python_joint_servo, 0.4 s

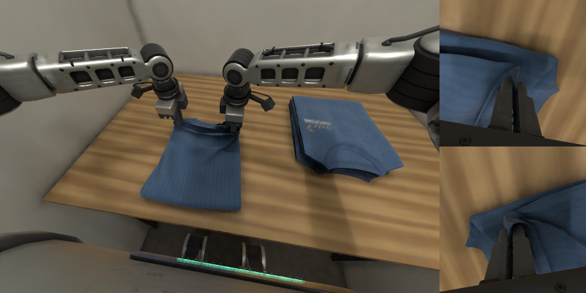R joints 95 9 -105 82 89 -75 -15, 480 14 70, 13 0 -99, -99 1 -13, 3. L joints 87 46 -94 100 81 -80 -36, 484 206 71, 14 0 -99, 99 -1 14, 4. Torso joints 344. Base. Head 8 52. Camera 114 11 430, 61 9 -79, 14 -99 0
right.servo_j([1.660, 0.150, -1.824, 1.433, 1.561, -1.308, -0.270])
right.gripper.move(0.003)
left.servo_j([1.522, 0.812, -1.636, 1.743, 1.407, -1.396, -0.635])
left.gripper.move(0.004)
torso.move(0.344)
base.move(0.000, 0.000, 0.000)
head.move(0.140, 0.909)

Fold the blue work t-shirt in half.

right.servo_j([1.555, 0.071, -1.796, 1.141, 1.665, -1.363, -0.500])
right.gripper.move(0.002)
left.servo_j([1.467, 0.680, -1.638, 1.456, 1.513, -1.438, -0.802])
left.gripper.move(0.001)
head.move(0.140, 0.908)
